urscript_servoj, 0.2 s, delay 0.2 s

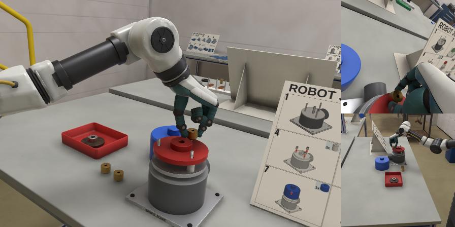R joints 51 42 60 22 -77 10, 565 -622 152, 0 0 -100, 85 -52 0, 9, tips 16 31 124, 15 65 125, 7 44 67, -10 40 60, -21 40 55. Torso joints 337. Base. Camera 80 -902 387, 77 54 -33, 60 -80 8
servoj([0.8959, 0.7256, 1.0435, 0.3878, -1.3445, 0.1678])
rq_move(232)
set_thumb([0.016, 0.031, 0.124])
set_index([0.015, 0.065, 0.125])
set_middle([0.007, 0.044, 0.067])
set_ring([-0.010, 0.040, 0.060])
set_little([-0.021, 0.040, 0.055])
set_torso([0.337])
set_base([0.000, 0.000, 0.0000])

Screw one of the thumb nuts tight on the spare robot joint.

servoj([0.9970, 0.5782, 0.8972, -0.1035, -1.4381, 0.7365])
rq_move(255)
set_thumb([0.016, 0.042, 0.121])
set_index([0.017, 0.051, 0.122])
set_middle([0.007, 0.044, 0.064])
set_ring([-0.010, 0.041, 0.057])
set_little([-0.021, 0.041, 0.052])
set_base([0.000, 0.000, -0.0001])
